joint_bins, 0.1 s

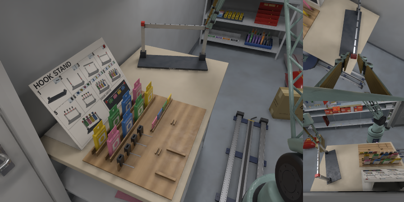R joints 65 39 67 14 73 -89, 493 -799 1098, 23 8 -97, 34 -94 0, 35. Torso joints 10. Base. Camera 293 427 1529, 31 -70 -64, -91 -42 1

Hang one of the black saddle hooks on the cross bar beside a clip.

128 127 127 128 130 128 51 128 128 128 128
